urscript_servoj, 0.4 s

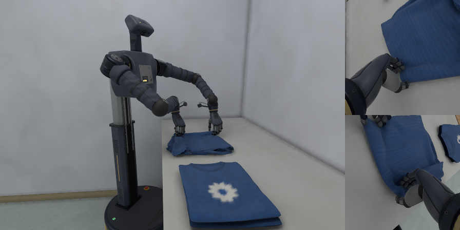R joints 52 -5 -102 99 38 -101 132, 276 123 39, -31 14 -94, 85 -39 -34, 37, tips 15 21 124, 21 72 125, 4 73 125, -12 73 122, -28 75 109. L joints 66 53 -98 97 69 -49 6, 475 245 40, -25 24 -94, -68 65 34, 37, tips 15 -21 124, 21 -73 125, 4 -72 125, -12 -73 122, -28 -74 109. Torso joints 801. Base. Camera 805 -940 447, -46 86 -23, 88 47 -2
servoj([0.8997, -0.0900, -1.7806, 1.7255, 0.6700, -1.7626, 2.3034]) # right
rq_move(158) # right
set_thumb([0.015, 0.021, 0.124]) # right
set_index([0.021, 0.072, 0.125]) # right
set_middle([0.004, 0.073, 0.125]) # right
set_ring([-0.012, 0.073, 0.122]) # right
set_little([-0.028, 0.075, 0.109]) # right
servoj([1.1549, 0.9234, -1.7064, 1.6909, 1.2084, -0.8555, 0.1123]) # left
rq_move(158) # left
set_thumb([0.015, -0.021, 0.124]) # left
set_index([0.021, -0.073, 0.125]) # left
set_middle([0.004, -0.072, 0.125]) # left
set_ring([-0.012, -0.073, 0.122]) # left
set_little([-0.028, -0.074, 0.109]) # left
set_torso([0.801])
set_base([0.000, 0.000, 0.0000])

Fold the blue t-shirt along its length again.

servoj([0.8903, -0.0842, -1.7485, 1.7508, 0.6605, -1.8004, 2.2896]) # right
set_index([0.021, 0.073, 0.125]) # right
set_ring([-0.013, 0.073, 0.122]) # right
set_little([-0.027, 0.075, 0.109]) # right
servoj([1.1606, 0.9270, -1.7047, 1.6982, 1.2107, -0.8617, 0.1139]) # left
rq_move(157) # left
set_thumb([0.015, -0.020, 0.124]) # left
set_little([-0.028, -0.075, 0.109]) # left
set_base([0.000, 0.000, 0.0004])
